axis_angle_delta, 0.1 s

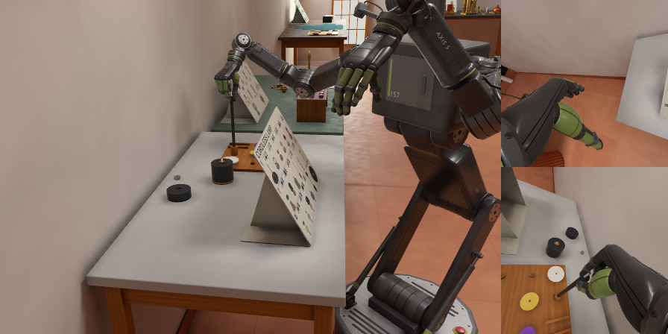R 341 -605 239, 2 15 -99, 97 25 6, 1, tips 15 35 124, 16 58 126, 6 44 69, -10 40 61, -21 39 55. L 549 214 436, 0 0 -100, -100 0 0, 96, tips 15 12 123, 21 -106 124, 4 -106 125, -13 -107 122, -28 -104 102. Base. Camera 1267 873 708, -51 -76 -40, -82 57 -3

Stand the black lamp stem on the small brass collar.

right position: 0.0 0.0 2.2; rotation: -0.02 -0.77 0.64 0.1; gripper: 0.1; thumb: 0.0 0.7 -0.2; index: 0.1 -0.7 -0.2; middle: 0.0 0.0 -0.2; ring: 0.0 0.0 -0.1; little: 0.0 0.0 -0.1
left position: 0.0 0.0 0.0
base: 0.0 0.0 0.0
